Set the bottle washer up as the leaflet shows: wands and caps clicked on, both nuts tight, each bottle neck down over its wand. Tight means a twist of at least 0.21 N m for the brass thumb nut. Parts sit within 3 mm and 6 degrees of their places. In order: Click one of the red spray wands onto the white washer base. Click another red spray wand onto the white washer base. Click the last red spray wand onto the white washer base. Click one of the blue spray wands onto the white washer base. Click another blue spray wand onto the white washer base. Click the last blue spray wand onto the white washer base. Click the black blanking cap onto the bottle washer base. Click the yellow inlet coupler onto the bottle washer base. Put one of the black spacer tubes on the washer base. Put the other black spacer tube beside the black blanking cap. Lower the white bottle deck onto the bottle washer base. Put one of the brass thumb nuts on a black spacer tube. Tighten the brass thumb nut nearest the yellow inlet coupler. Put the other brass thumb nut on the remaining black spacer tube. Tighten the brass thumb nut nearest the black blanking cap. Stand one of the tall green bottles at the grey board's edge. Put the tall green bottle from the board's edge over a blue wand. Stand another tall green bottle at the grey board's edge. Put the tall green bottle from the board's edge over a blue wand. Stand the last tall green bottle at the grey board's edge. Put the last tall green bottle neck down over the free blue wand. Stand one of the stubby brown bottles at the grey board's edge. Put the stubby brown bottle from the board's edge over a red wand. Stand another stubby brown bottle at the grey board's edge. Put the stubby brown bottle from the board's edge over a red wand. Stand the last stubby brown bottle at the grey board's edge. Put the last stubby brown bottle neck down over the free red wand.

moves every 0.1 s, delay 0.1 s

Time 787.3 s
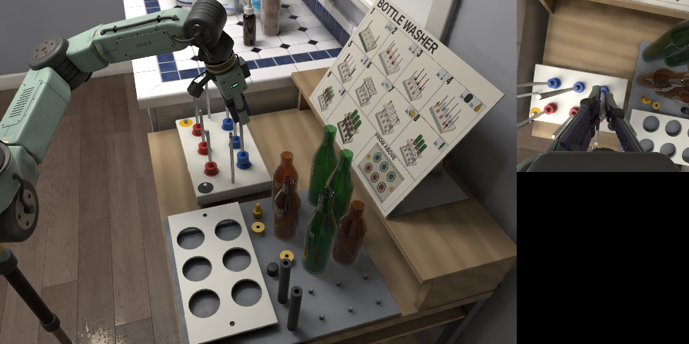C545 R496645446525596513545501411006e397618454

R501503500
R500506500
R500506500
R500506500
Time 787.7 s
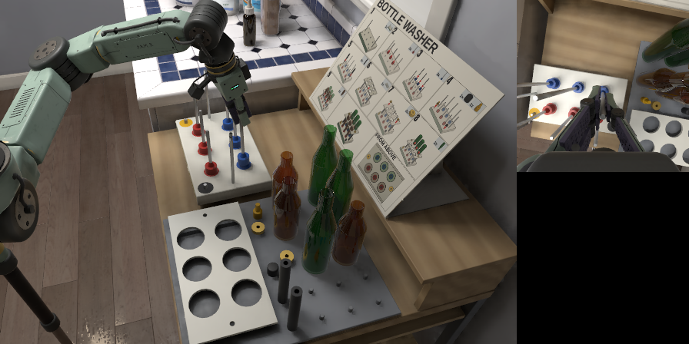C545 R496647446525596513545501410006e397620455

R501506500
R501505500
R500503500
R499502499
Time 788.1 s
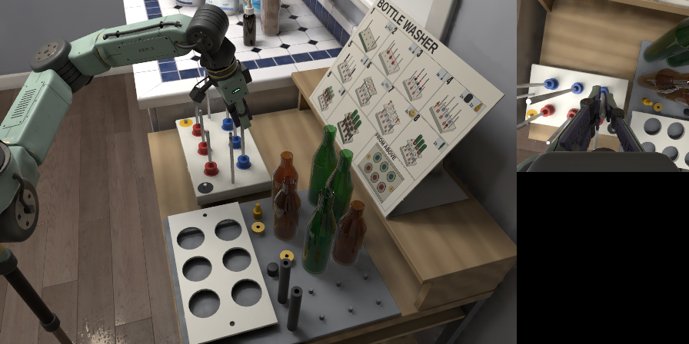C545 R497649446525596513545501411006e397621455

hold
hold
R500500500
hold
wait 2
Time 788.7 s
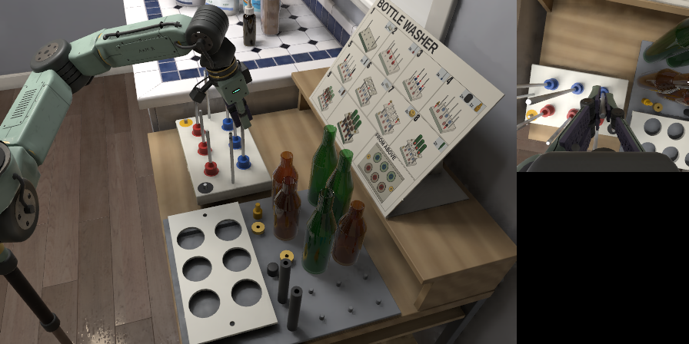C545 R497649446525596513545501411006e397621455

R500500500
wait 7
R500500500500500500535
hold
hold
hold
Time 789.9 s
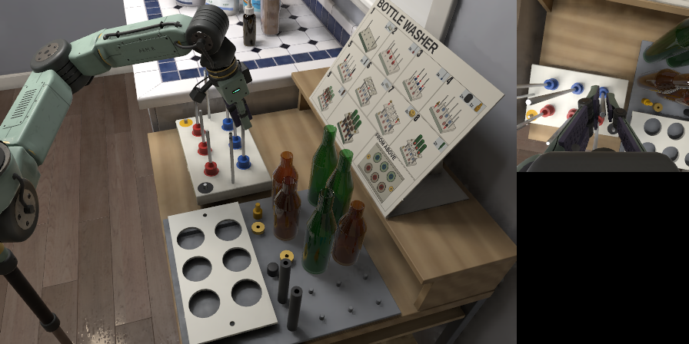C545 R497649446525596513545501411023e398621455

hold
hold
hold
hold
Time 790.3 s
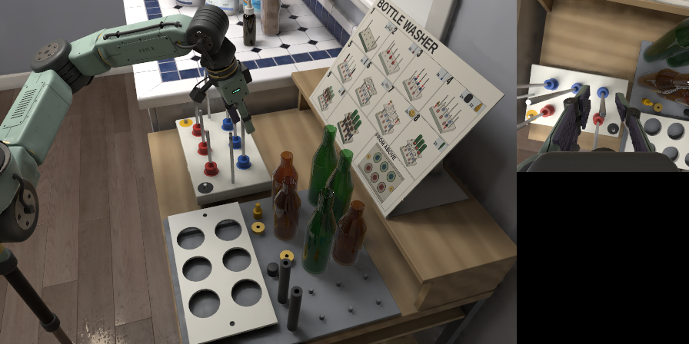C545 R497649446525596513545501411042e398621455

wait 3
R499492500
R497480499
R497466498
R499456498e506474494
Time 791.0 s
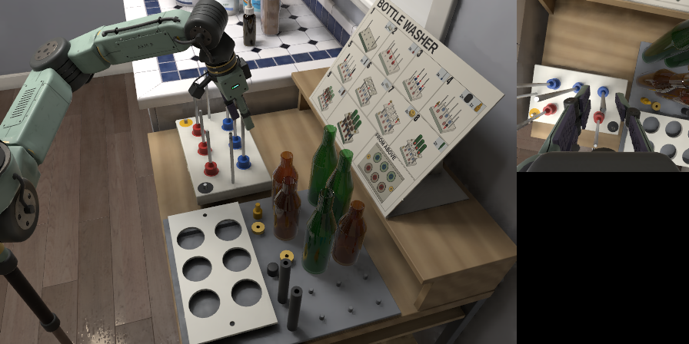C545 R496643446525596513545501411042e398617454

R500450496e508470492
R499450492500501500500e509472491
R500456484500503499500e509476491
R501464476501504499500e509480491
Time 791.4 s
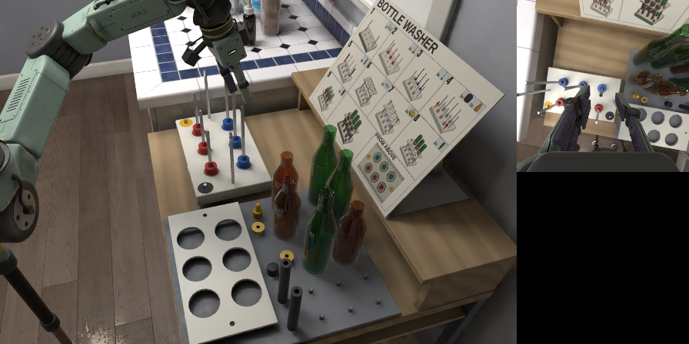C545 R496619442526596513543500410042e402605450

R502481469501504498500e508488494
R503500462500505498500e506499499
R503517461500506498500e505507502
R503529461500506498500e504512504
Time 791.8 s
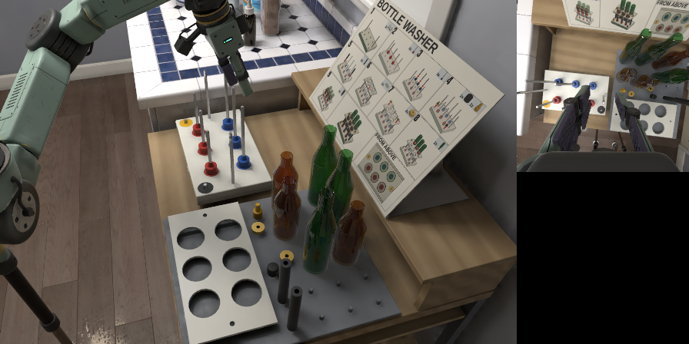C545 R497616428530595512537500407042e405603449

R503535464500505498500e504515505
R503538464500505498500e506517505
R503536466500505498500e508516504
R502533469500505498500e508514503
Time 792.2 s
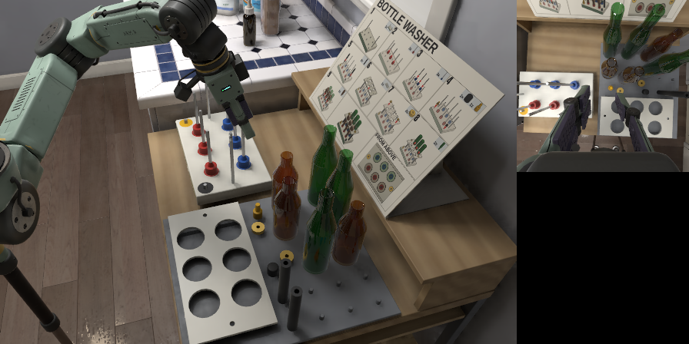C545 R498632412533594511530500404042e408609451

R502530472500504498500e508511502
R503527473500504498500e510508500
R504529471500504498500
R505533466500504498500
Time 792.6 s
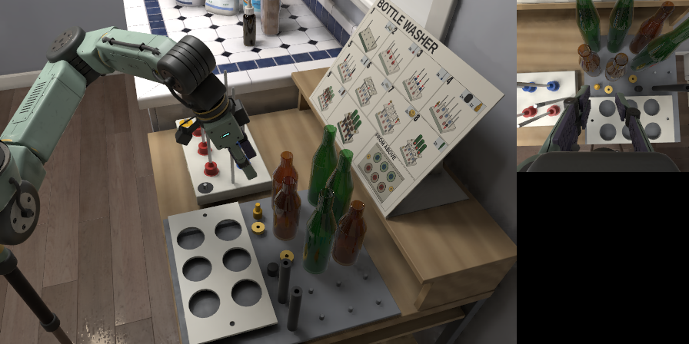C545 R500645400537592509523500403042e413613451

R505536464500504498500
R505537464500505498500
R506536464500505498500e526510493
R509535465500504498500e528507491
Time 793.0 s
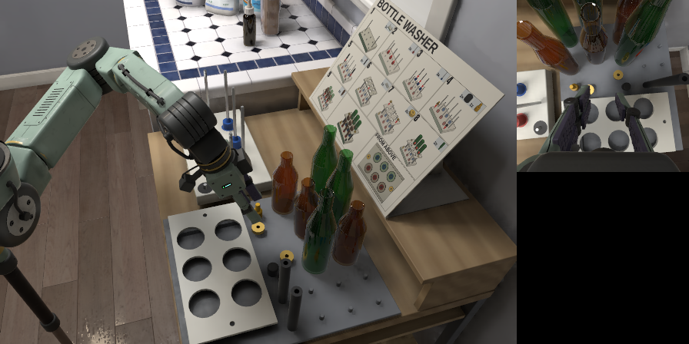C545 R502661384540591507517500401042e424618449

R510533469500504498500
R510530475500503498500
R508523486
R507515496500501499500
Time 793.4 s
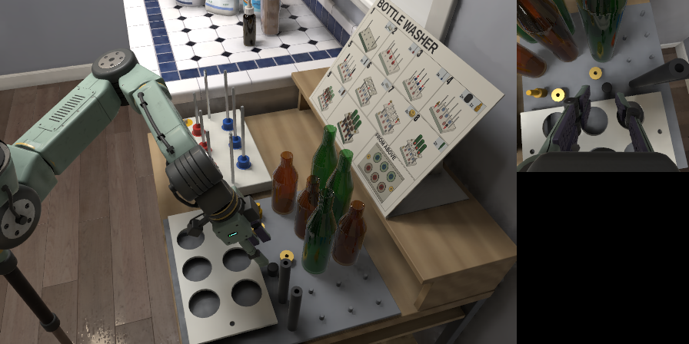C545 R507675371543590506512501401042e435623445

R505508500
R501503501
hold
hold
